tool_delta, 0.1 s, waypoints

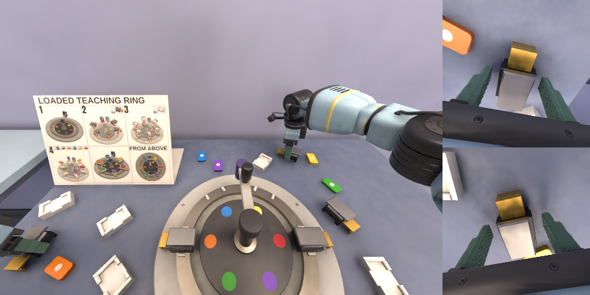R 279 415 451, 12 99 -6, 43 0 90, 71. L -472 415 107, 0 99 14, -100 0 2, 68. Base. Head 0 41. Camera 448, 0 66 75, 100 0 0

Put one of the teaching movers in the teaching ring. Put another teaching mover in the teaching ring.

R500500499500500499467 L500500502500500500470 B500500500 E501500
